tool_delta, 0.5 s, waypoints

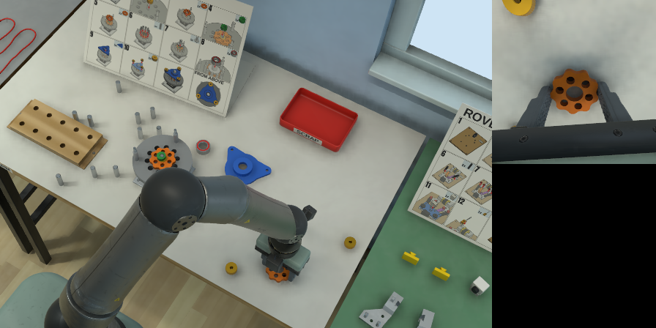R 126 1469 614, 0 100 0, 83 0 -55, 58. Base. Camera 2303, 3 86 52, 100 -3 0

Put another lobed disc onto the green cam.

R506461430499500494490 B500500500
